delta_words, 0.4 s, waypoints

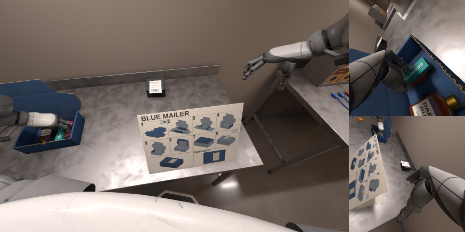R 317 327 383, 0 100 0, -82 0 57, 104, tips 9 -10 133, 25 113 135, 6 113 135, -11 113 131. L -603 631 374, -10 95 29, -98 -3 -22, 29, tips 15 -28 134, 25 -74 135, 7 -74 135, -11 -46 60. Base. Camera 678, 0 81 58, 100 0 0

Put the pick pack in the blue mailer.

R right 0 tipaway 0t500500500i500501500m500501500r499499501 L down 1 tipaway 0 open 4t500502500i500496500m501497500r500501500 B500500500
